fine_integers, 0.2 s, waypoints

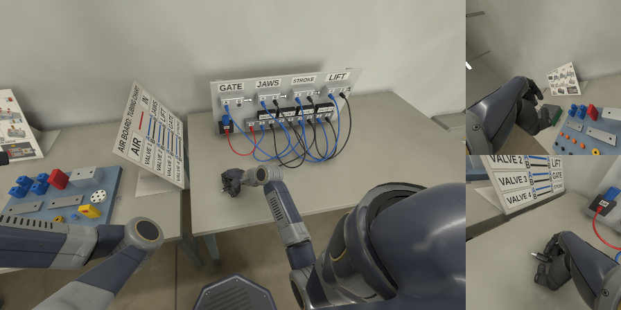R 462 -132 846, -7 37 -93, 98 18 0, 13, tips 17 27 106, 18 66 107, 7 43 74, -10 40 66, -21 39 59. L 481 420 1209, 47 33 -82, -67 -47 -57, 9, tips 17 -30 106, 18 -65 108, 7 -43 74, -10 -40 66, -21 -39 59. Base. Head -20 50. Camera 105 -26 1514, 60 -22 -77, -34 -94 0
46150,-13222,84610,-18029,-21714,-3547,1251,1745,2741,10606,1767,6650,10746,664,4334,7449,-960,4037,6560,-2143,3906,5924,48072,41984,120861,-22813,11946,-3774,926,1714,-2971,10650,1767,-6470,10753,655,-4325,7431,-1001,-4011,6576,-2130,-3877,5935,0,0,0,-3508,8737

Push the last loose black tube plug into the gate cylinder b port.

46160,-13241,84547,-18039,-21718,-3535,852,1748,3242,10605,1767,6150,10746,663,4335,7460,-962,4025,6521,-2125,3905,5927,48084,41968,120855,-22804,11946,-3764,903,1695,-2912,10575,1725,-6383,10747,653,-4360,7401,-1010,-4061,6533,-2096,-3881,5934,-8,2,1,-3504,8737
